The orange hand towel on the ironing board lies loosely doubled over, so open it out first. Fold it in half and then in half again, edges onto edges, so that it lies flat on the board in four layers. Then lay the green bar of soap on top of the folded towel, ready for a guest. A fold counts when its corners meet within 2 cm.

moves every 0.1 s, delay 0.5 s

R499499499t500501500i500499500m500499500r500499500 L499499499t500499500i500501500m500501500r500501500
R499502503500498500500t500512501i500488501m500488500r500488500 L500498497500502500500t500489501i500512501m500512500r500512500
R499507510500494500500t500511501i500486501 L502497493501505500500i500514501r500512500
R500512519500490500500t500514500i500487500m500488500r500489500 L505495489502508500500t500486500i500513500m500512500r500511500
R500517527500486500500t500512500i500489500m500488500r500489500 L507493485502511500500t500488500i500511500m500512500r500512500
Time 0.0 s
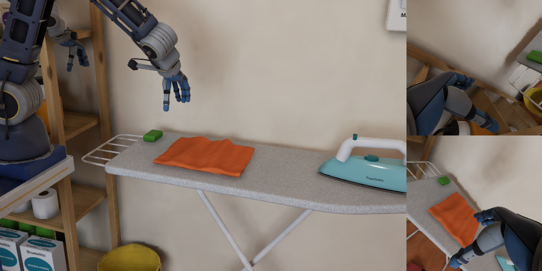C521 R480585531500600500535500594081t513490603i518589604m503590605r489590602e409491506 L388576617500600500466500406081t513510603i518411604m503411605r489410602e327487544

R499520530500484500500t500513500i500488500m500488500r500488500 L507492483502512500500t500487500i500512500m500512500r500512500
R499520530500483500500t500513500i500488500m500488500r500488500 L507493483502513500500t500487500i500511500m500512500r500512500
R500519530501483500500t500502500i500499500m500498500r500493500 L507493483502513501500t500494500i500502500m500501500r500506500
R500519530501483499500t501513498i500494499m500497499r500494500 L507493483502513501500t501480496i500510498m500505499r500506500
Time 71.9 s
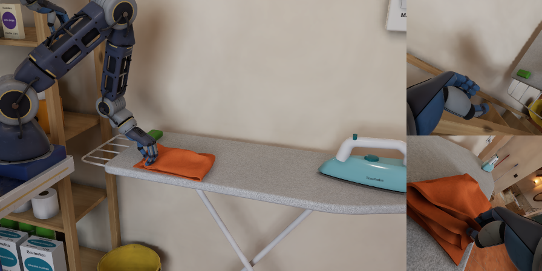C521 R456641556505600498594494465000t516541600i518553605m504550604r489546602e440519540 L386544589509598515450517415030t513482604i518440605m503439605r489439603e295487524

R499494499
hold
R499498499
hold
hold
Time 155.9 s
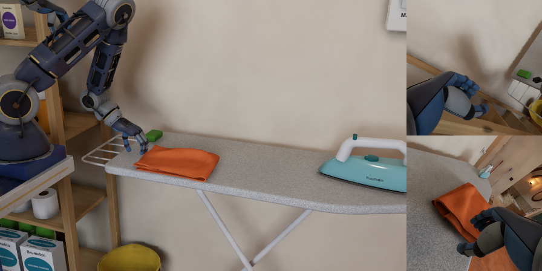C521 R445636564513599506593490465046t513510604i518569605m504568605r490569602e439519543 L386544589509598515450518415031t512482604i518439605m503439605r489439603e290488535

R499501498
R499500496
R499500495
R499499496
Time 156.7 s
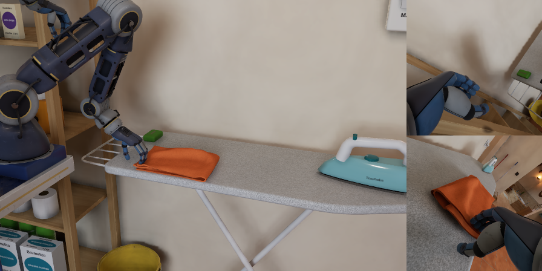C521 R445641561509599509594494465046t513510604i518569605m504568605r490569602e443524542 L386544589509598515450518415031t512482604i518439605m503439605r489439603e290488535

R505483523497500498500t500486500i500514500m500514500r500514500e488489504
R508484532496500498500e487493511
R508484536496500498500e488496514
R508485535496500497500e491499514
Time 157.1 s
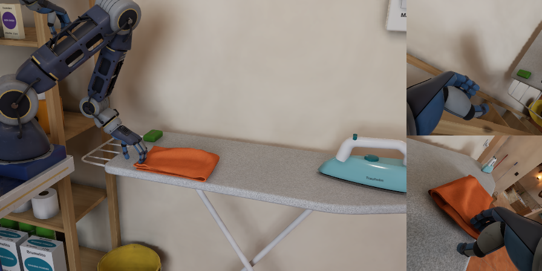C521 R445640560509599509594494465046t513510604i518569605m504568605r490569602e442522541 L386544589509598515450518415031t512482604i518439605m503439605r489439603e290488535

R507488527497500498500
R504492518498500499500
R502496509499500499500
hold
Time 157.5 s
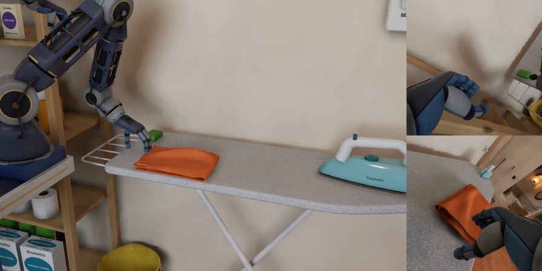C521 R447634567511599506593492465064t513501605i518579606m503578605r489578603e436517543 L386544589509598515450518415031t512482604i518439605m503439605r489439603e290488536

hold
hold
R500499509500500501500
R502499521500500502500
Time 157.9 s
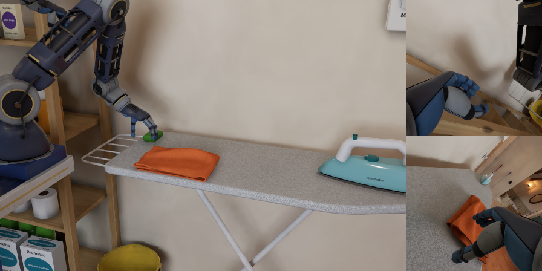C521 R450628582514599500593487466074t513496604i517583605m503582605r489583602e433517547 L386544589509598515450518415031t512482604i518439605m503439605r489439603e290488535

R503500534500500503500
R504500542500500505500e504516514
R504499546501500505500e505519515
R504499546501500505500e503520518
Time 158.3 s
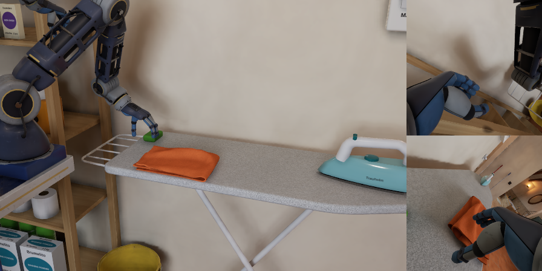C521 R450628583514599500593486466074t513496604i517583605m503582605r489583602e433517548 L386544589509598515450518415031t512482604i518439605m503439605r489439603e290488535

R503500545500500505500e501521519
R504500541500500504500e500522519
R503499531501500503500
R502499519501500502500
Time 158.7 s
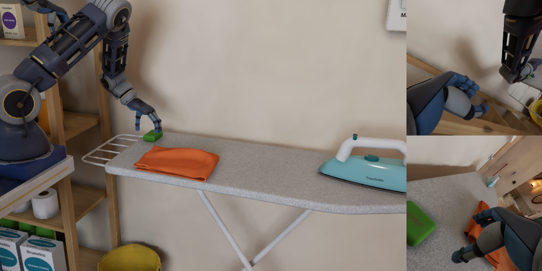C521 R452628599508600500594492466074t513496604i517583605m503582605r489583602e434522553 L386544589509598515450518415031t512482604i518439605m503439605r489439603e290488535

R500499508
hold
hold
hold
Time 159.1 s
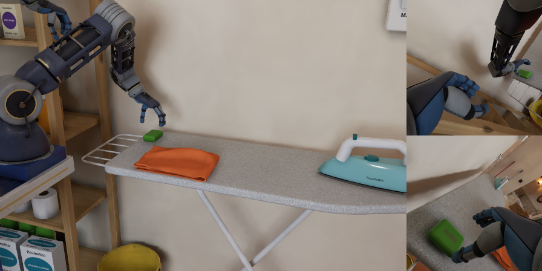C521 R453628619501600500594499465074t513496604i517583605m503582605r489583602e435531561 L386544589509598515450518415031t512482604i518439605m503439605r489439603e290488536

R500507498
R500515497
R500520496500499500500
R500522496
R499521497
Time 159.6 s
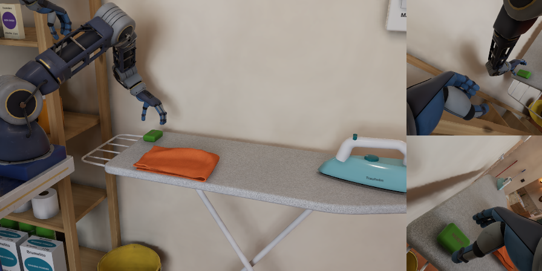C521 R453628622500600500594500465074t513496604i517583605m503582605r489583602e434534563 L386544589509598515450518415031t512482604i518439605m503439605r489439603e290488536

R499518498t500505500i500496500m500495500r500495500
R500512499
R500507499i500496500
Rt500509500i500495500m500497500
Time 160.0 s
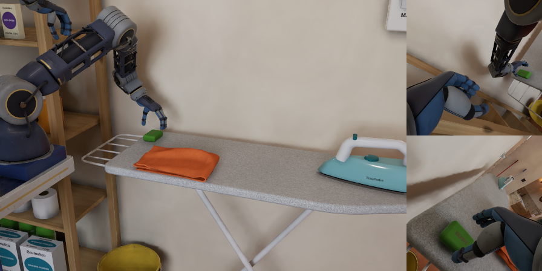C521 R454634621500600500594500466074t513496604i517583605m503582605r489583602e435537565 L386544589509598515450518415031t512482604i518439605m503439605r489439603e290488536

R499500499t500501500i500501500m500499500
Rt500505500i500496500m500495500r500495500
Rt500498500i500492500m500495500
Ri500491500m500495500r500495500
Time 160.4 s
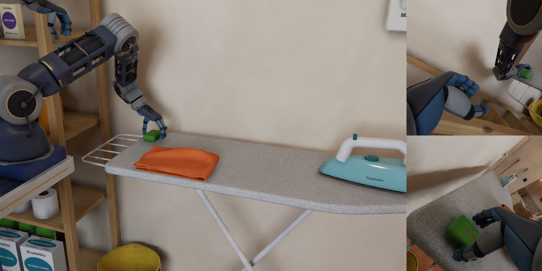C521 R454643621500600500594500466067t513499605i517579606m504579605r489579602e436542567 L386544589509598515450518415031t512482604i518439605m503439605r489439603e290488536

Ri500496500m500495500r500495500
Rt500504500m500499500r500495500
R500499500t501520499i500492499m500496499
Rt500504500i500498500m500498500
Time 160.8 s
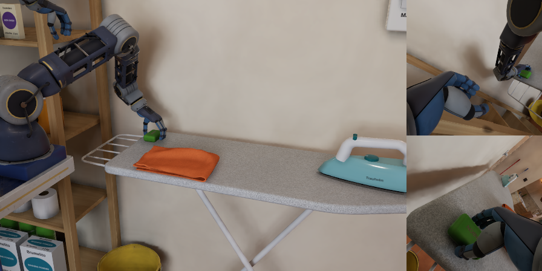C521 R453643621500600500594500466060t513504605i517577606m504576605r489577602e436542567 L386544589509598515450518415031t512482604i518439605m503439605r489439603e290488536

Rt500506500i500495500m500498500r500495500
Rt501522497i500485498m500493499r500496500
Rt503539490i500477495m500489498r500494499
Rt503541488i500477494m500489498r501494499
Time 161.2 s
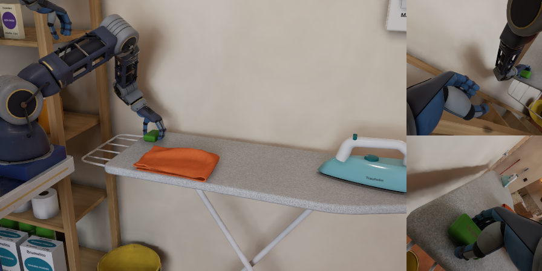C521 R453643621500600500594500466054t513503605i517569606m504570605r489570602e436542567 L386544589509598515450518415031t512482604i518439605m503439605r489439603e290488536

Rt503538489m500488498
Rt502532492i499481496m500490498r500495499
Rt501524496i499485498m500493499r500497500
Rt500517497i500489498m500495499
Rt499513499i500492499m500496500r500498500
Rt499510499i500493499m500497499r500499500
